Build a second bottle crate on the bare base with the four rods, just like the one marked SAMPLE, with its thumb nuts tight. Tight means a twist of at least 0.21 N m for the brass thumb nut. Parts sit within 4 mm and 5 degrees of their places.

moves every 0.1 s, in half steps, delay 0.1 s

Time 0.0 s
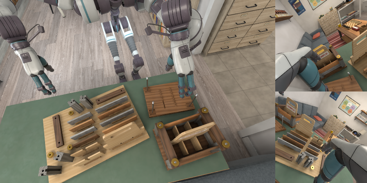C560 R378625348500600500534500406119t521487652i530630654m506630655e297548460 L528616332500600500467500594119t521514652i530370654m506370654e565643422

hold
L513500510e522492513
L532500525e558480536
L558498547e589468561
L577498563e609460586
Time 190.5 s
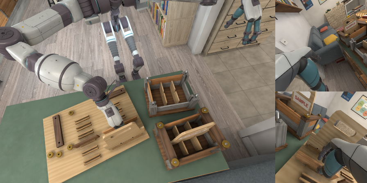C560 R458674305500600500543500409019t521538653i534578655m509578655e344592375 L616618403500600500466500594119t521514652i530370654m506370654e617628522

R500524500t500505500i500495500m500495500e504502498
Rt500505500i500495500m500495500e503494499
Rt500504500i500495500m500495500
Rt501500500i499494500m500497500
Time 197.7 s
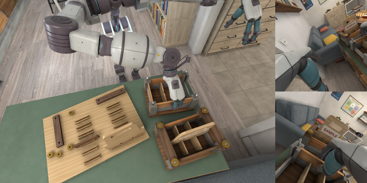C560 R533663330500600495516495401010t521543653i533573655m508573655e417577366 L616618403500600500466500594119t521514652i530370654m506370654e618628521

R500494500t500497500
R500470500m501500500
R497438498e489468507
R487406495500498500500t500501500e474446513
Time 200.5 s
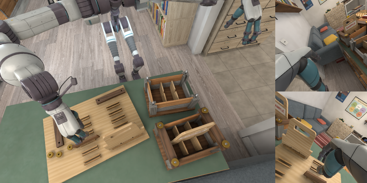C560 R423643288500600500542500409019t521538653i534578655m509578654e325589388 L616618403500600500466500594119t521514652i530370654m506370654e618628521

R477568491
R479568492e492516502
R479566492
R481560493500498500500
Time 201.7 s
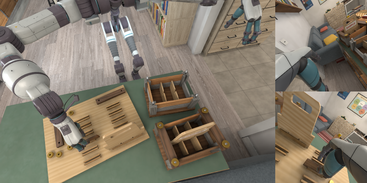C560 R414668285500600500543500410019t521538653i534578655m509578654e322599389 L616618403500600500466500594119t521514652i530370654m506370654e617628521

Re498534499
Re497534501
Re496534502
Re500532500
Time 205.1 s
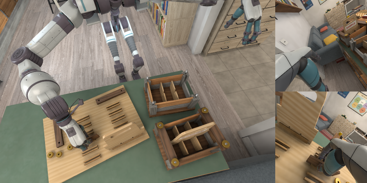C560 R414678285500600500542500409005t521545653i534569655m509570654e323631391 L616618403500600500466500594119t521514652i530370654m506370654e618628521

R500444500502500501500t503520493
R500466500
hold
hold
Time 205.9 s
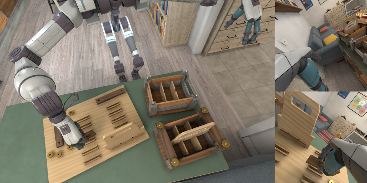C560 R415666286500600501544501410003t521545653i533569655m508570654e324628390 L616618403500600500466500594119t521514652i530370654m506370654e617628521

R556402528501480498500
R561390531501478498500
R562390529501478498500
R564392530501476498500e540464467
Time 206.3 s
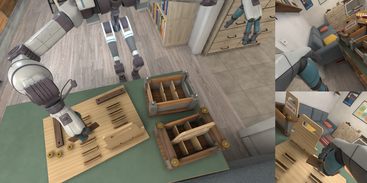C560 R426645291501600500556499417003t521545653i533569655m508570654e328622385 L616618403500600500466500594119t521514652i530370654m506370654e617628521

R569396533501476498500
R579404539500476500500
R588416544502474501500
R597430547503472499500e562470464
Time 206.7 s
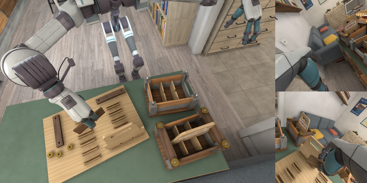C560 R441623299502600500570499428003t521545653i533569655m508570654e338615378 L616618403500600500466500594119t521514652i530370654m506370654e617628521

R603442550501472498500
R606454552501474498500
R610464554501474498500
R613476556501474498500e580490470
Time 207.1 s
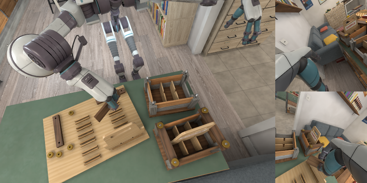C560 R463609310502600501583499444003t521545653i533569655m508570654e353610370 L616618403500600500466500594119t521514652i530370654m506370654e618628521

R615484557501474498500e577490475
R615490557502474497500e580492477
R615496557502474497500e583498481
R615504557501476498500e586498483
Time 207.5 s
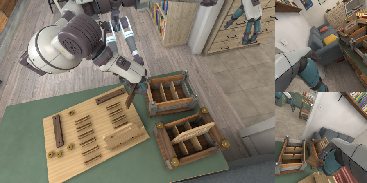C560 R488605322502600502592499462003t521545653i533569655m508570654e371608364 L616618403500600500466500594119t521514652i530370654m506370654e618628521

R615506557501476498500t502520493i498488495
R610512557501478498500
R607514555501478498500
R603518553501478498500e584506498
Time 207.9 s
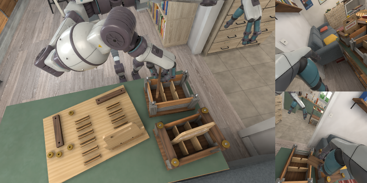C560 R513607335502600503598498479003t520545653i534568655m508570654e391608361 L616618403500600500466500594119t521514652i530370654m506370654e617628521

R598522550499480497500e581504500
R593526547499482497500e579510504
R588532544501482498500e575514506
R581538540501484498500e567518509
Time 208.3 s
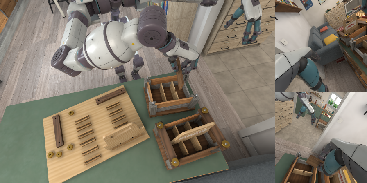C560 R535612346502600504600498495003t520545653i534568655m508570654e409609361 L616618403500600500466500594119t521514652i530370654m506370654e617628521

R571546537501484498500e559522509
R561550531501486498500
R551556527499490497500
R539558520499492497500
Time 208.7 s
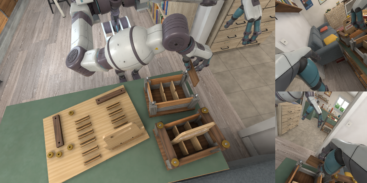C560 R551621354502600505600498507003t520545653i534568655m508570654e423614363 L616618403500600500466500594119t521514652i530370654m506370654e618628521

R527562513500494500500
R516556509
R509548505
R502526501
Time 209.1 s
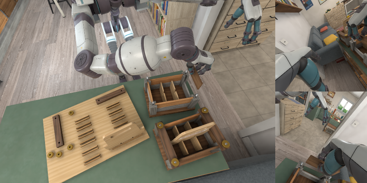C560 R558634357502600505599498511003t520545653i534568655m508570654e428621365 L616618403500600500466500594119t521514652i530370654m506370654e618628521

hold
hold
hold
R500504500497502498500
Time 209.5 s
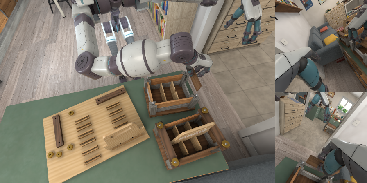C560 R558638357502600505599497511003t520545653i534568655m508570654e427623365 L616618403500600500466500594119t521514652i530370654m506370654e618628521

R501512503495504497500e488502497
R499528502497502498500e487510499
R500540500m500490495
R500546500
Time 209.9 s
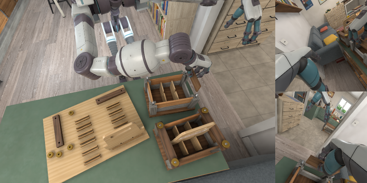C560 R558640357504600503599496510003t520545653i534568655m508570654e425624365 L616618403500600500466500594119t521514652i530370654m506370654e617628521

R500542500
R500530500
R500520500
R500510500
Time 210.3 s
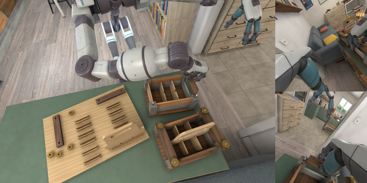C560 R558649357504600503599496510003t520545653i534568655m509570654e424629365 L616618403500600500466500594119t521514652i530370654m506370654e617628521

hold
hold
R500520500
R498542499500502500500
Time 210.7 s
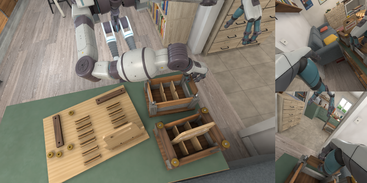C560 R558651357504600503599496510003t520545653i534568655m509570654e424630365 L616618403500600500466500594119t521514652i530370654m506370654e617628521

R498552499
R500546500e492520502
R500534500
R500520500
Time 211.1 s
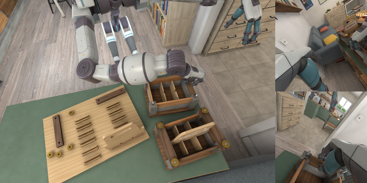C560 R558660357504600503600496509003t520545653i534568655m509570654e423635366 L616618403500600500466500594119t521514652i530370654m506370654e618628521

hold
hold
hold
R500502500
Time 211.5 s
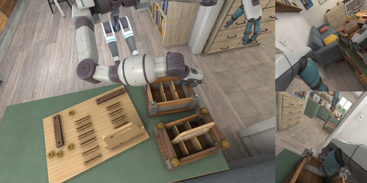C560 R558663357504600503600496509003t520545653i534568655m509570654e422637366 L616618403500600500466500594119t521514652i530370654m506370654e617628521

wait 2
R500500500t502510497i499494498m499495498
R500498500t500501500i500499500m500499500
Rt500499500i500501500m500501500
hold
Rt500500499i500501499m500501499
Rt500500499i500501500m500501500
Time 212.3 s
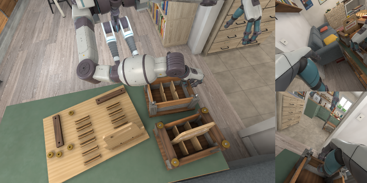C560 R558663357504600503600496509007t520543653i534570655m509571654e422637366 L616618403500600500466500594119t521514652i530370654m506370654e617628521

Rt500496500i500505500m500505500
Rt501493500i499509500m500507500
Ri500507500m500505500
Rt501498500i500504500
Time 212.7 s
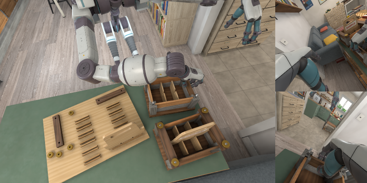C560 R558663357504600503600496509018t521538653i533576655m509577654e422637366 L616618403500600500466500594119t521514652i530370654m506370654e617628521

R500494500
R500472500
R500442500i500501500m500501501
R500410500m500501500
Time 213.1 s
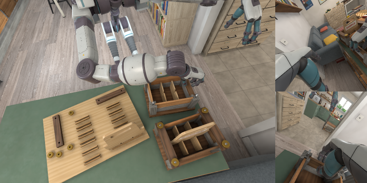C560 R558659357504600503600496509020t521537653i534578655m509578654e423636366 L616618403500600500466500594119t521514652i530370654m506370654e617628521

R492394493500504500500t500499501i500501500m500501500e504438489
R468398472500514500500i500501500e476438486
R439414451500526500500t500499500m500501500e447448483
R420430438500534500500
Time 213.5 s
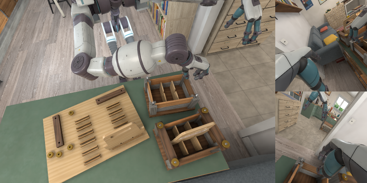C560 R554637353504600502600496501022t521537654i534579655m509579654e422624364 L616618403500600500466500594119t521514652i530370654m506370654e617628521

R413440431501538503500
R412444428501538503500
R412450428499538502500t500499500i500501500m500501500e425462494
R409454429499540502500
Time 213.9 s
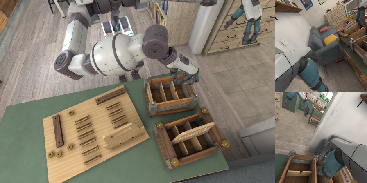C560 R535624338504600501596497473023t521536653i534579655m509580654e406616361 L616618403500600500466500594119t521514652i530370654m506370654e617628521

R409454426499540502500
R409460429500538504500
R412464428500538504500
R414472429499536502500e444470505
